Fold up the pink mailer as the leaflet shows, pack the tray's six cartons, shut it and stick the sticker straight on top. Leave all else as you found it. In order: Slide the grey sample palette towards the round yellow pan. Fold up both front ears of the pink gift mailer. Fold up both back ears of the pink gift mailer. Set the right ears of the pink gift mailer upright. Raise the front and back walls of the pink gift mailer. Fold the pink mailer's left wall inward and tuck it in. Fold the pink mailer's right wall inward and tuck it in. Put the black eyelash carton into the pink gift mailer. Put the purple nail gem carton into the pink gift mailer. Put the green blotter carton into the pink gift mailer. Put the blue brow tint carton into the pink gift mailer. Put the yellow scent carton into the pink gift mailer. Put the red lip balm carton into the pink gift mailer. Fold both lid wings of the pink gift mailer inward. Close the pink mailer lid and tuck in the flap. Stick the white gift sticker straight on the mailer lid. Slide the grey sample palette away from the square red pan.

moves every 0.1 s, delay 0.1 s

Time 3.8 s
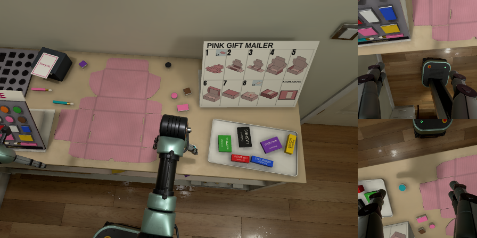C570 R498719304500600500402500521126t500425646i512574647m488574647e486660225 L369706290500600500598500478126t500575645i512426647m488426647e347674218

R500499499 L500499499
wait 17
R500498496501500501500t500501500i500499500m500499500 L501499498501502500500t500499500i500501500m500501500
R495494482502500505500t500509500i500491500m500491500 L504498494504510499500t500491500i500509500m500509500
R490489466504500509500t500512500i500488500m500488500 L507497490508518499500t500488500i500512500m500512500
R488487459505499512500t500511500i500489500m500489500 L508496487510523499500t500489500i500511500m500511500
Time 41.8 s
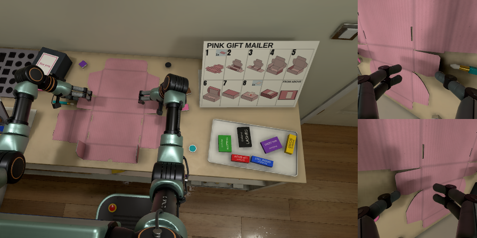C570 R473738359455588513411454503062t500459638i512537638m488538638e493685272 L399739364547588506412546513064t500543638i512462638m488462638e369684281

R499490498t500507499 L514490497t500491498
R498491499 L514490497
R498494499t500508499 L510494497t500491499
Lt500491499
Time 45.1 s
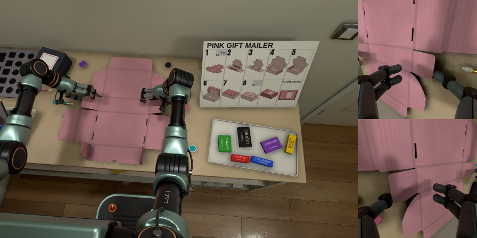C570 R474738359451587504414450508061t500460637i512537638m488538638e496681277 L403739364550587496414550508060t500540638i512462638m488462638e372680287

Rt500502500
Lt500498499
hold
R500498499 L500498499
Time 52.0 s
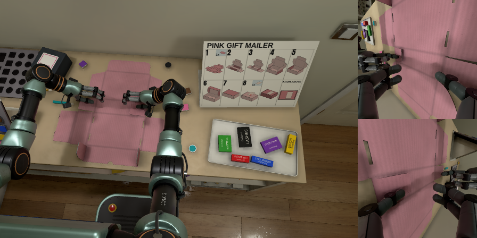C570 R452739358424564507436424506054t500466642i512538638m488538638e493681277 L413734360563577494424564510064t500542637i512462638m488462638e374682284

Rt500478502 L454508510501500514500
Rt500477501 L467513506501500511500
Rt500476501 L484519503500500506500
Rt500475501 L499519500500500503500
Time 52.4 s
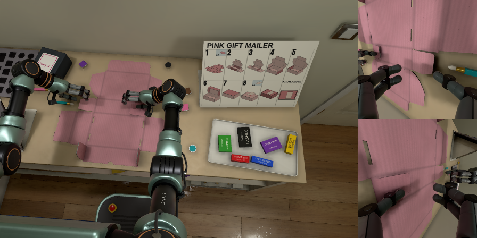C570 R452739358424565507436424506055t500465642i512538638m488538638e493681277 L396739363550587495414550510061t500539637i512462638m488462638e368680287

Rt500475501 L507512500
Rt500475501 L510504500
Rt500474501 L510498500
L509494499500500499500
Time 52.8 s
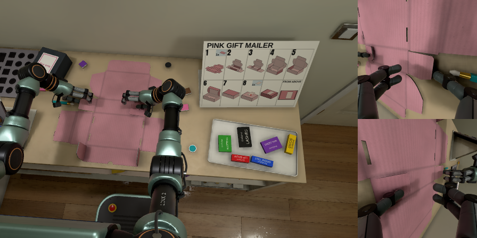C570 R452739358424565507436424506056t500464642i512538638m488538638e492681277 L399743363548587495413548511061t500539637i512462638m488462638e370679287

Rt500473501 L510493498
L512493497499500498500t500498500
Rt500473500 L512493497
R500510498t500472500 L512494497500500499500t500498499
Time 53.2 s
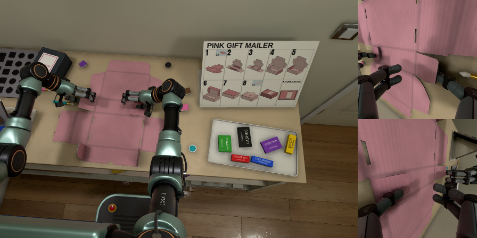C570 R452739358424565507436424506057t500464642i512538638m488538638e492681277 L403740362550587495414550510061t500540638i512462638m488462638e372680286

L511495498500500499500
Rt500472500 L508497499
Lt500498500
Rt500472500
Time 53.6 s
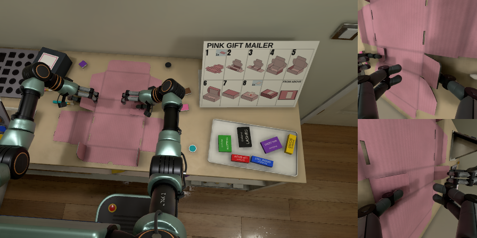C570 R452739358424565507436424506058t500463642i512538638m488538638e492681277 L407738361551586495414551510060t500539637i512462638m488462638e374681285

hold
Rt500471500
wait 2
L502501502
Rt500471500
hold
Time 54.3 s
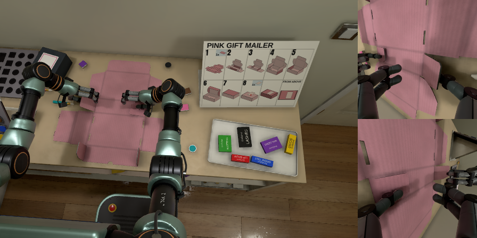C570 R452739358424565507436424506058t500463642i512538638m488538638e492681277 L407739361551586495415551510060t500539637i512462638m488462638e374681285

Rt500470500
hold
L502500501500500499500
L507495500500500497500t500499500
Rt500470500 L513489498499500494500
L518485497499500492500
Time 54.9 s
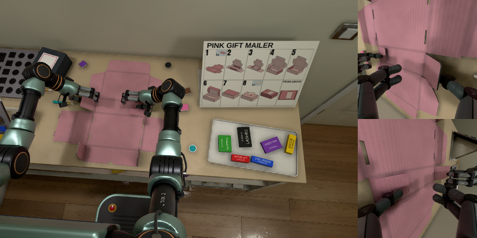C570 R452739358424565507436424506058t500462642i512538638m488538638e492681277 L408738361552585495415552510060t500539637i512462638m488462638e374681285

L519486497499500490500
L520493498498500488500
L521502499498500486500
Rt500470500 L520511500499500486500
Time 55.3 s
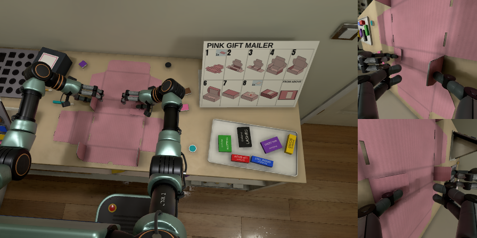C570 R452739358424564507436424506058t500462642i512538638m488538638e492681277 L416733359564577494424564509060t500539637i512462638m488462638e375682284

L516518500499500488500
L510521500499500492500
R502511497t500470500 L506519500500500497500
R503505491501500500500 L500508496502500501500t500501500
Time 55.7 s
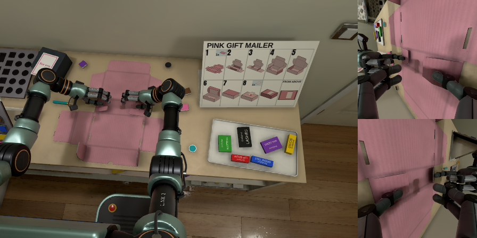C570 R452739358424564507436424506059t500462642i512538638m488538638e492681277 L423739359576565492436576508059t500537637i512462638m488462638e375679287

R504500485503501498500t500470500 L495496491503500502500
R506496479503501498500 L491489486503500502500t500503501
R505493474502501498500t500477499 L491487482504500502500t500503501
R503496464501500499500t500484498 L493490471
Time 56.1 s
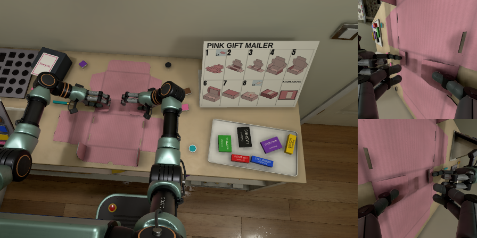C570 R452736354426566511434425504070t500450644i512538638m488538638e492687269 L421739356575566494435575511059t500537637i512462638m488462638e374684281

R499499458t500493499 L495495462
R499501470t500501500 L497498471
R499500488t500508501
Rt500512502 Lt500499500
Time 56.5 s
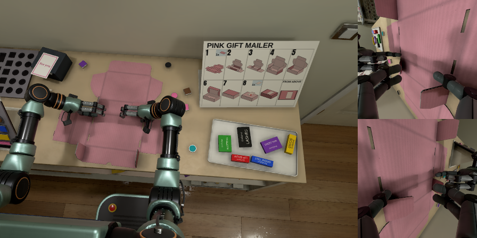C570 R453735341426567512433426503082t500438643i512538638m488538638e491693254 L419736344574567496434574512061t500539638i512462638m488462638e372692267

Rt500515500
Rt500514497
R500499497t500511494
R500499497t500507494 L500498496
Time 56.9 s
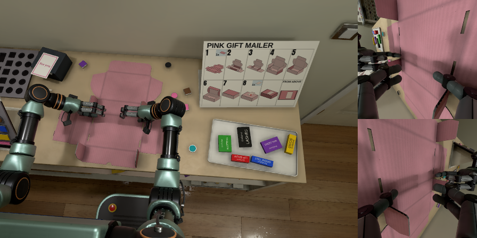C570 R453735341426566511433425503067t500454644i512538638m488538638e491693254 L419736344574567496434574512060t500539638i512462638m488462638e372692267

L500498496
hold
hold
hold
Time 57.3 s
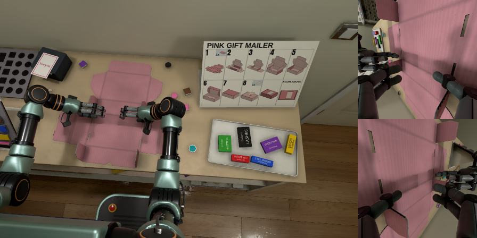C570 R453735340426566511433425503059t500461638i512538638m488538638e491693254 L419736343574567496434574512060t500539638i512462638m488462638e372692266

hold
R502495490499501497500t500501498i500497495m500497495 L500500495492492501500t500498498i500504496m500504496
R504492481498501495500t500511492i500489492m500488492 L500501492484484503500t500495493i500505493m500505493
R505491477498501494500i500488493m500488493 L500501490481481503500i500505493m500505493
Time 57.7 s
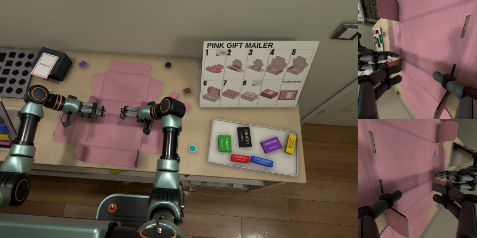C570 R453735339427568511432427504058t500461637i512537637m488537637e490694253 L419736343574567496433574506058t500538637i512463638m488463637e372692265

R505491477498501494500t500509495i500489497m500489497 L500501490481481503500i500504496m500504496
R505491477498501494500t500504498i500494499m500494499 L500502491480481503500t500499498i500505499m500505499
R505492478497501494500t500503500i500496500m500496500 L500503492480481503500t500499499
R504493477497501495500t500503500 L501503492480481503500t500498499i500505500m500505500
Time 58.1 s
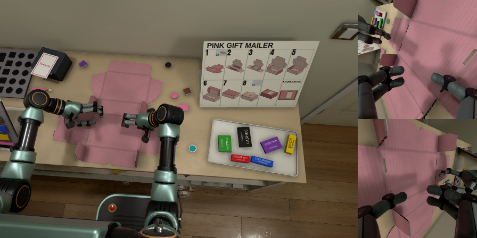C570 R455731329434574510426433507034t500473630i512524631m488524631e488696244 L419737339571570497433566466047t500534630i512469631m488469631e373693261

R504494475497500495500t500504500i500499500m500500499 L502503491480481503500t500497500i500506500m500505500
R503496473497500496500m500499500 L504504491481481503500t500497500i500506500m500506500
R502498472496500496500 L506505492481482503500t500496500i500506500m500505500
R501500471496500496500 L507506492481482502500t500494500i500506500m500505500
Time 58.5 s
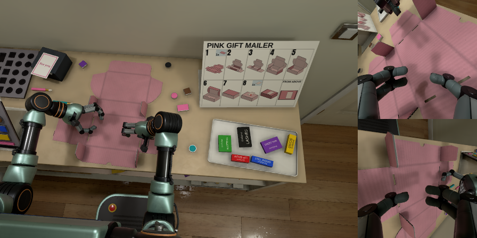C570 R457729319440579508421439511029t500476630i512522631m488522630e486697236 L420739335569572496446548431038t500531630i512476631m488475631e374694258

R500501470496499497500 L507506493480481503500i500506500m500505500
R500502470496499497500 L507507493480481503500t500495500i500506500m500505500
R501502470496500497500 L508506493481481503500t500496500i500506500m500505500
R500505472496500497500 L507509493483483503500t500496500i500506500m500505500
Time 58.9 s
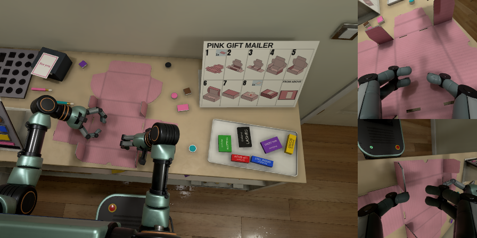C570 R458729307444583503418444514028t500477629i512522631m488521631e482697227 L423741332568573494467522408026t500525630i512483631m488481631e378694257

R500510476496499498500 L506512494485485502500t500495500i500506500m500505500
R500517485 L503516496491491501500t500495500m500506500
R501521494 L501517499497497501500t500495500
R501518499 L500513500t500495499
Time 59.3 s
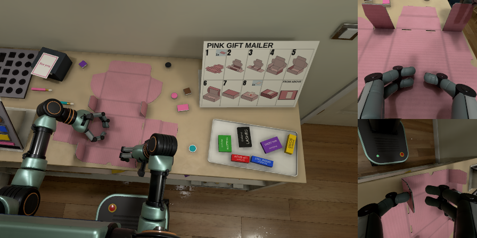C570 R458734297446584498417447516028t500477629i512522631m488521631e479696219 L425747330567574492487501401015t500520630i512489631m488487631e380694257

R501511500 L499512497t500495499
R500505501 L498512495t500495500m500499503
L497511495498500500500t500498500m500496504
Lt500498498i500503498m500499503
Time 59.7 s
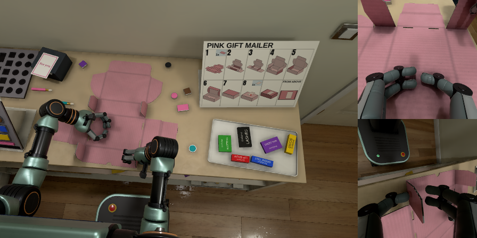C570 R458740297446584498417447516028t500477629i512522631m488521631e481696219 L426748331566574493487503401006t500514629i512490631m488492626e380694258

Lt500495496i500505497m500502502
Lt500493495i500507496m500504501
Lt500494497m500503502
R498499500 Lt500497499i500502499
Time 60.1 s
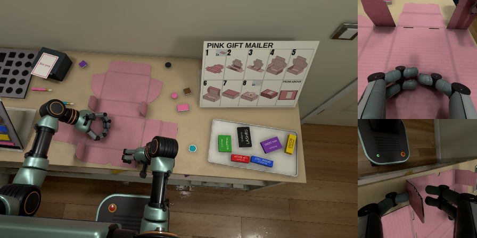C570 R458740297446584498417447516028t500477629i512522631m488521631e481696219 L426748331567574493487503401000t500509626i512494628m488493625e380694258

R498499500 Lt500504504i500494503m500497506
L496510493i500494503m500496507
Lm500495508
Lm500496507
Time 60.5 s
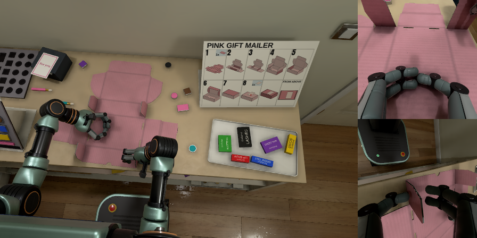C570 R458740297446584498417447516028t500477629i512522631m488521631e480696219 L426748331567574493487503401000t500509628i512492630m488493625e380694258

Lm500496508
Rt500504500i500495500m500495500 Lm500495508
Lm500494509
Ri500495500m500495500 Lm500493509
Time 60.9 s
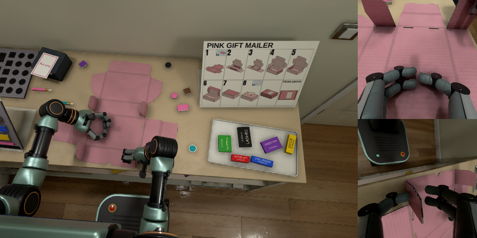C570 R458740297446584498417447516024t500479630i512520631m488519631e480696219 L426748331567574494487503401002t500511629i512491630m488493627e380694258

Rt500503500i500495500m500495500 Lm500493510
Rt500503500i500495500m500495500 Lm500492510
Rt500503500i500495500m500495500 Lm500492510
R500500501t500504500i500495500m500495500 Lm500491510
